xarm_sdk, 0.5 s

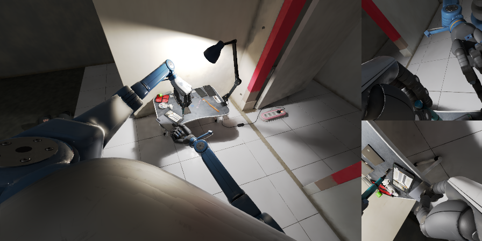R 653 373 364, 32 87 38, 13 35 -93, 0, tips 46 111 135, 41 156 173, 7 57 91, -14 54 83, -31 53 78. L 804 387 384, -5 -10 -99, 12 99 -11, 2, tips 21 -57 176, 34 -79 177, 9 -80 177, -14 -61 79, -32 -60 72. Camera 124 39 1115, 57 30 -76, 47 -88 0
right.set_servo_cartesian([653.5, 372.6, 363.7, -67.9, 0.0, -19.9])
right.set_gripper_position(0)
right.move_thumb(46.4, 110.8, 134.5)
right.move_index(40.9, 156.1, 172.8)
right.move_middle(7.5, 57.3, 90.5)
right.move_ring(-14.0, 53.6, 83.3)
right.move_little(-31.2, 52.8, 77.5)
left.set_servo_cartesian([804.4, 386.8, 383.9, -173.9, -2.0, 173.1])
left.set_gripper_position(9)
left.move_thumb(21.1, -56.9, 175.6)
left.move_index(34.2, -79.2, 177.4)
left.move_middle(8.9, -80.3, 177.3)
left.move_ring(-14.2, -61.3, 79.4)
left.move_little(-31.5, -59.8, 72.3)

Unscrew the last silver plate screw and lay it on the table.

right.move_thumb(46.3, 111.7, 134.7)
right.move_index(40.9, 156.5, 172.3)
right.move_middle(7.5, 57.3, 90.4)
right.move_ring(-14.1, 53.7, 83.2)
right.move_little(-30.9, 52.9, 77.4)
left.set_servo_cartesian([801.6, 388.4, 380.3, -174.0, -2.2, 190.5])
left.set_gripper_position(0)
left.move_thumb(23.1, -69.6, 171.0)
left.move_index(32.4, -72.8, 175.6)
left.move_middle(8.6, -74.2, 175.3)
left.move_ring(-14.4, -61.5, 79.1)
left.move_little(-31.0, -59.9, 72.4)
